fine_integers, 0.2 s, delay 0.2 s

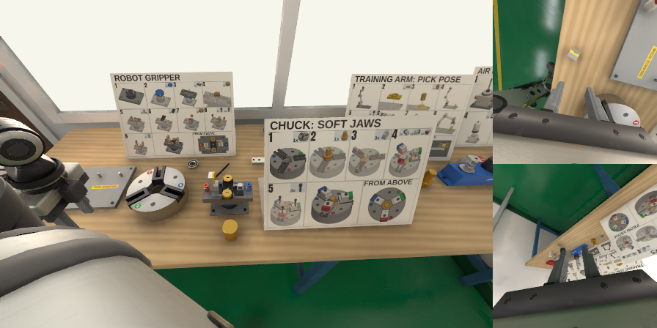R 280 -411 331, 57 0 -82, 0 100 0, 26. L 107 464 116, -11 3 -99, 85 53 -7, 40. Base. Head 29 46. Camera 111 39 498, 61 34 -72, 48 -88 0
27956,-41099,33119,45,25387,23,2616,10692,46431,11555,-14784,-26467,356,3993,0,0,0,5008,7978

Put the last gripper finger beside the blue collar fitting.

27978,-41080,33128,46,25390,18,2616,5974,50279,9483,-19325,-24762,-9,3993,1,0,0,5007,7978
